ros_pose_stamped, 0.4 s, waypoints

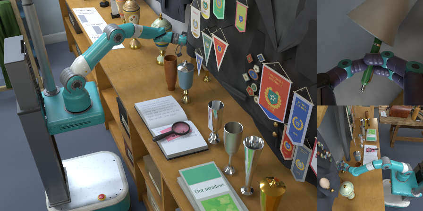R 739 34 991, 88 -42 -22, 21 77 -60, 0, tips 0 -10 109, 10 0 107, -10 9 111. Camera 66 -1652 2079, 19 75 -63, 96 -28 -5
pose: {position: {x: 0.7388, y: 0.0342, z: 0.9913}, orientation: {x: -0.087, y: 0.778, z: -0.326, w: 0.530}}
gripper: {position: 0.0001}
thumb: {thumb_x: 0.0000, thumb_y: -0.0100, thumb_z: 0.1095}
index: {index_x: 0.0097, index_y: 0.0001, index_z: 0.1069}
middle: {middle_x: -0.0097, middle_y: 0.0090, middle_z: 0.1108}

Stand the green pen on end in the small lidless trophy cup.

pose: {position: {x: 0.7388, y: 0.0341, z: 0.9914}, orientation: {x: -0.092, y: 0.776, z: -0.330, w: 0.529}}
gripper: {position: 0.0234}
thumb: {thumb_x: 0.0000, thumb_y: -0.0202, thumb_z: 0.1089}
index: {index_x: 0.0097, index_y: 0.0169, index_z: 0.1088}
middle: {middle_x: -0.0097, middle_y: 0.0196, middle_z: 0.1092}
